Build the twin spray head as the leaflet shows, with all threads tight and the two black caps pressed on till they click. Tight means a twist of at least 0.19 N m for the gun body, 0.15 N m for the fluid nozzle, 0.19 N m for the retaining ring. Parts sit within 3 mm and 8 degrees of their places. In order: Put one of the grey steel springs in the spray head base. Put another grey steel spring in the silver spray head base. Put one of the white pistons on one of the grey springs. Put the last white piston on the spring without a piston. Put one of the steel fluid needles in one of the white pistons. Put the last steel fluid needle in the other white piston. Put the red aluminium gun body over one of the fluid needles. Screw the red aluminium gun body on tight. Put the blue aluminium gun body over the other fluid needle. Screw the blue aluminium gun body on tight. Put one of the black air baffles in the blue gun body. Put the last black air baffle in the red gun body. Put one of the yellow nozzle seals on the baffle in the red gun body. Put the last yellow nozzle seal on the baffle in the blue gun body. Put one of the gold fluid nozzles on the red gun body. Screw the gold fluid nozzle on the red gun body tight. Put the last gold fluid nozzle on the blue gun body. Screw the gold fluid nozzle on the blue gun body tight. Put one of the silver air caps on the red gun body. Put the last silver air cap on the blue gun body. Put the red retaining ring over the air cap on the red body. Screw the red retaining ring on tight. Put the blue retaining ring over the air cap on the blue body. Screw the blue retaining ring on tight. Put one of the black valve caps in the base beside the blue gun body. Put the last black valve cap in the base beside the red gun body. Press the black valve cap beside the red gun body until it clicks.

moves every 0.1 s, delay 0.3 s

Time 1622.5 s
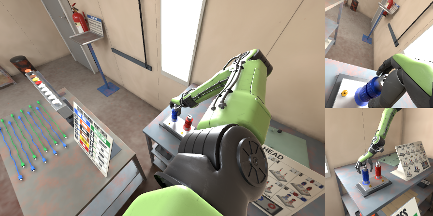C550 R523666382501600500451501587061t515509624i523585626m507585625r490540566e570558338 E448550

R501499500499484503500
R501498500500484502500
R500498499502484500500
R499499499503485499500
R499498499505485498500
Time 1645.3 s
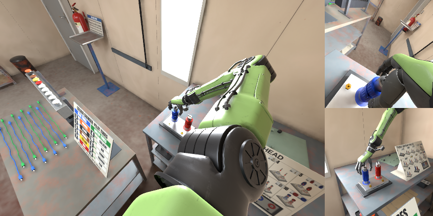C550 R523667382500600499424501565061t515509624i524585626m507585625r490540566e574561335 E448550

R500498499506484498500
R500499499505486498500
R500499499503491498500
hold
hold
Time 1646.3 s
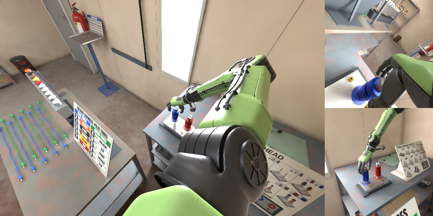C550 R523666382503599511406499533060t515510624i524584626m507584625r490540566e574561335 E448550

Rt500504500i500494500m500495500
Rt500504500i500494500m500495500
Rt500504500i500494500m500495500
Rt500504500i500493500m500500499
Rt500502500i499498499m500498499
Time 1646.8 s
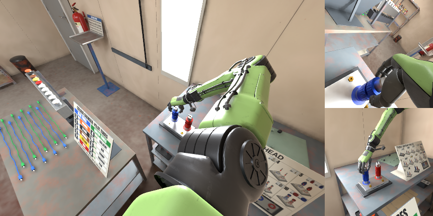C550 R523666382503599511406500533044t515517624i524577626m507576625r490540566e574561335 E448550

Rt500506499i499497499m500496499r500500499
Rt500508499i499496499m500495499r500500497
hold
Ri499495499m500495499r500500497
R500500500500501501500r500500497
R500500500498506501500
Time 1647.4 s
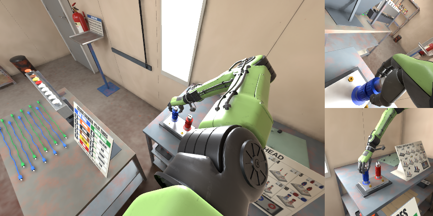C550 R523666382503599511406500533039t515519624i524573626m507574625r490541564e574561335 E448550

R500500501496512502500t501508499r500500497
R500501501495515502500
R500501501494516503500r500501497
R501501501495516502500
R501502501495516502500t502510498i500494499m499494499r500501498
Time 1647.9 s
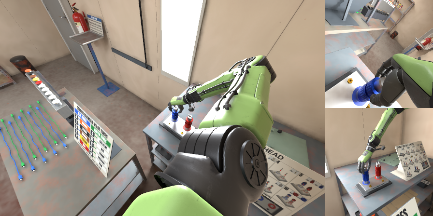C550 R523666382502600507410499543039t515519624i524572625m507574625r490541560e574561335 E448550

R501502501496516501500t502511498r500501499
R500503500498516500500r500501499
R500502500500516499500t501512498i499494499
R500502499502517498500t502511498r500501499
R500501499502517498500
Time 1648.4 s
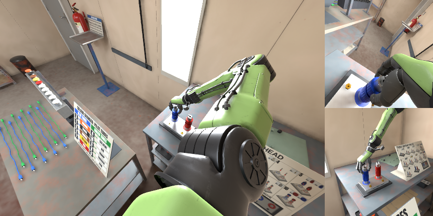C550 R523666382500600498426501567038t515519624i525572625m506573625r490542557e574561336 E448550

R500500500501516500500
R501500500500516502500t506512498
R502499500499516502500
R502499500499517500500
R501499500499517499500t508512499i498494499m500493498
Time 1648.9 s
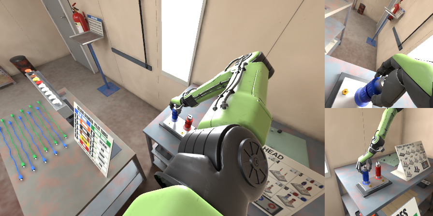C550 R523666382501600500448500585038t512519624i525571625m506573625r490543556e572559337 E448550

R500500500500517500500
R500500500500517503500
R501500500500516506500
R502500500499515508500
R502500499500510505500
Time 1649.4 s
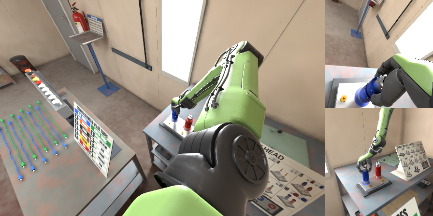C550 R523666382499600499474501597038t515519624i524572626m506574626r490543556e564554342 E448550

R501500499500504502500
hold
R500500499500501500500
hold
hold
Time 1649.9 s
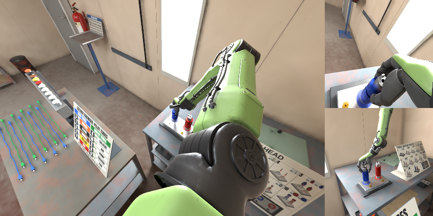C550 R524666382491600499491500600038t514519624i525572626m506573625r490543556e561553343 E448550

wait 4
Rt507512498
hold
hold
Rt503506499i499497499m500497499
Rt499500500i500499500m500499500
Rt500498500i500501500m500501500
Rt500497500i500503500m500503500
Rt500496500i500504500m500504500
Rt500493500i500509500m500507500r500499502
Rt500492500i499510500m500508500r500499505
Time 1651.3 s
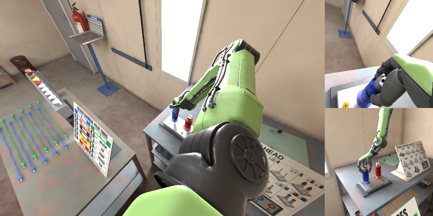C550 R523666382491600499491500600040t514518624i525573626m506574626r490543556e561553343 E448550

Rt501494500r500499505
Rr500499505
Rr500499505
R500500500500497498500r500499504
R499500500500490494500r500499503
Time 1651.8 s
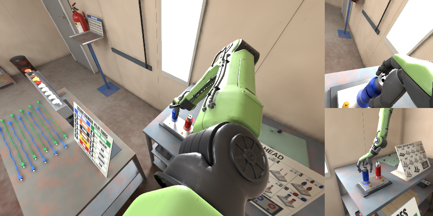C550 R523666382491600499492500600060t514509624i524584626m506584626r490542560e561553343 E448550

R498500500500486493500
R498499499500484494500
R500499499500484497500
R501500499500484500500
R501501500501484501500
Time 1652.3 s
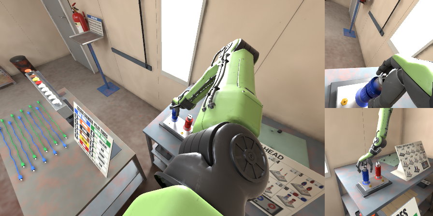C550 R523666382497600499480501598062t515508624i524585626m506585626r490540566e561553343 E448550

R500501500501484499500
R499501500501484498500
R498501499500484498500
R499501499499484500500
R500500500498484502500
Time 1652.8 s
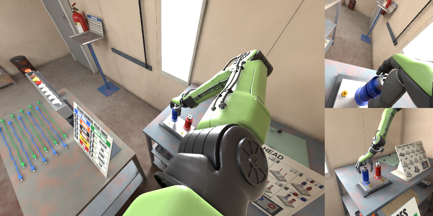C550 R523667382501600499453501588062t515508624i524585626m506585626r490540566e571558337 E448550

R501500500499485503500
R501499500500485502500
R500499500502484500500
R499498500504484499500
R499498499505484498500
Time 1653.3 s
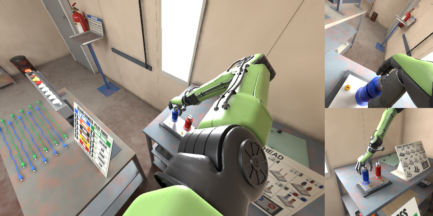C550 R523667382500600498430501571062t515508624i524585626m506585626r490540566e574561335 E448550

R500498499505485498500
R500498499505485497500
R500499498505484497500
R499499498505487498500
hold
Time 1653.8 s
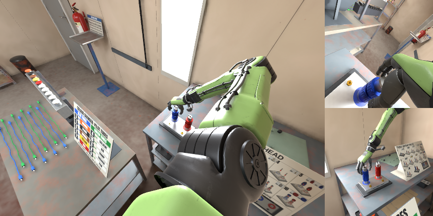C550 R523666382501600504414499551062t515508624i524585626m506585626r490540566e575562334 E448550

hold
hold
R500500500
Rt500504500i500497500m500495500
Rt500505500i500496500
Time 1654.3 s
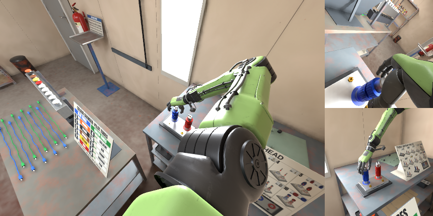C550 R523666382503599512406499533062t515508624i524585626m506585626r490540566e575562335 E448550

Rt500505500i500496500m500495500
Rt500504500i500495500m500495500
Rt500504500i500495500m500494500
Rt500504500i500495500m500494500
Rt500504500i500494500m500494500
Rt500504500i500494500m500499500
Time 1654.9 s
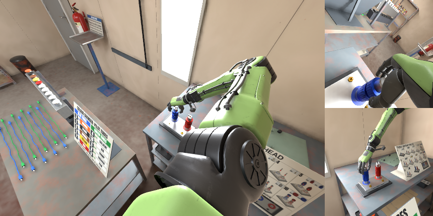C550 R523666382503599512406499533051t515513624i524580626m506578626r490540566e575562335 E448550

Rt500504500i500494500
Rt499500500i500498500m500498499
Rt500504499i499497499m500495498
Rt500509498i499495498m500493498r500500497
Rt501510498
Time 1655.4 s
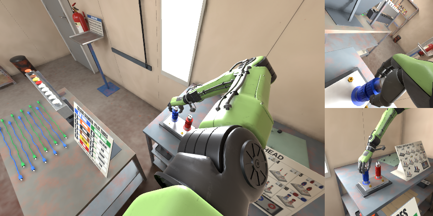C550 R523666382503599512406499533040t515518624i524572626m506573625r490540566e575562334 E448550

Rt501510499i500495499r500500497
R500500500499501500500m500494499r500500497
R500500500497506501500t500510499
R500500500495512502500i499494499m500493498r500500497
R500501500495515502500t501511498r500501497
R501502501495516502500
R501502501495516502500t504511498m499492498r500501498
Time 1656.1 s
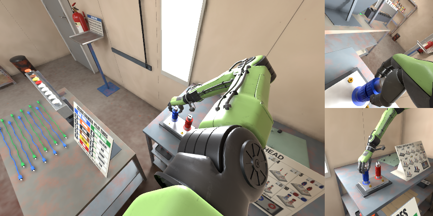C550 R523666382503600509408499538039t514518624i524572625m507573625r490540561e574561335 E448550

R501502501495517502500t505511498r500501498
R502502501496517501500
R501502501498517500500
R501502500500516499500t507511499r500501499
R500501500502517498500
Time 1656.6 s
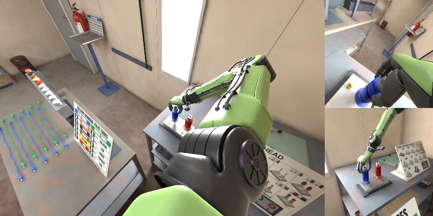C550 R523666382500600499422500563038t512519624i524570625m506573625r490542557e574561335 E448550

R501500500502517498500
R502500501501517499500
R503499501500517501500
R504499502499517502500t501509498m499490497
R504498502499517501500
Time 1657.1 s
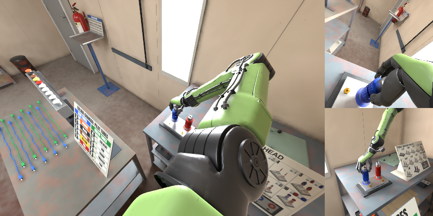C550 R523667382501600500443501582037t516520624i524570625m506574626r490543556e573560336 E448550

R503499501500517499500
R502500500500517500500t499509498
R501501499500517502500
R503501500500517505500
R505500500500516507500
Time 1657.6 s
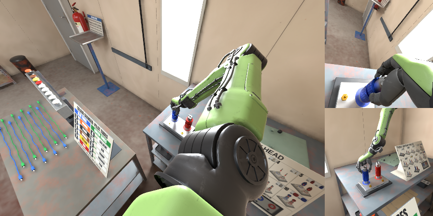C550 R523666382500600499468501595037t517520624i525571625m506574626r490543556e566555340 E448550

R504500499500510505500t505510499m500491498
R502500498500504502500
hold
hold
Rt503508499i499495499m499494498
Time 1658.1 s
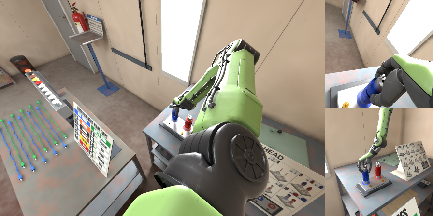C550 R523666382491600499491500600038t515519624i525571625m506573626r490543556e561553343 E448550

Rt501503500i499498500m500498500
Rt500499500i500501500m500501500
Rt500498500i500502500m500502500
Rt500497500i500503500m500503500
Rt500495500i500504500m500504500
Rt501491500i499512500m500510500r500498504
Ri499510500m500508499r500499505
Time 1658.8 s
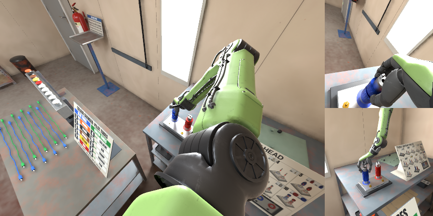C550 R523666382491600499491500600041t514518624i525574626m507576626r490543556e561553343 E448550

Ri499506500r500499505
Rr500499506
R500500500500499500500r500499505
R499500500500494496500r500499504
R498500500501488493500
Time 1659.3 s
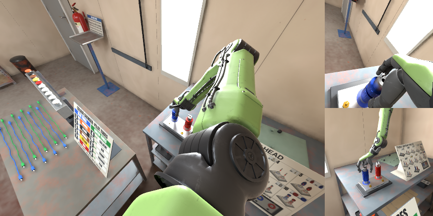C550 R523666382491600499491500600061t515509624i524585626m507585625r490541561e561553343 E448550

R498500500500484493500m500499500
R499500500500484495500
R500500500500484499500
R500500499501484501500
R500501499501484500500
